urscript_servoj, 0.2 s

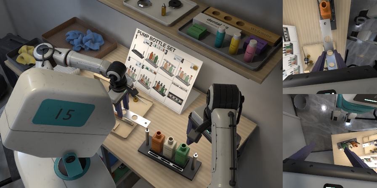R joints 141 33 -100 80 130 -115 52, 395 -194 470, 0 0 -100, 0 100 0, 128. L joints 116 66 -109 122 -82 89 -11, 389 292 181, 6 3 -100, -91 -42 -7, 37. Torso joints 376. Base. Camera 16 -464 1226, 35 57 -74, 84 -54 -1
servoj([2.4675, 0.5841, -1.7408, 1.4001, 2.2773, -2.0102, 0.9150]) # right
rq_move(0) # right
servoj([2.0312, 1.1442, -1.8960, 2.1224, -1.4272, 1.5495, -0.1944]) # left
rq_move(181) # left
set_torso([0.376])
set_base([0.000, 0.000, 0.0000])

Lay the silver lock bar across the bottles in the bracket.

servoj([2.4675, 0.5855, -1.7405, 1.4006, 2.2778, -2.0098, 0.9149]) # right
servoj([2.0116, 0.9196, -1.8757, 2.0500, -1.4086, 1.4862, -0.0533]) # left
rq_move(199) # left
set_base([0.000, 0.000, 0.0001])
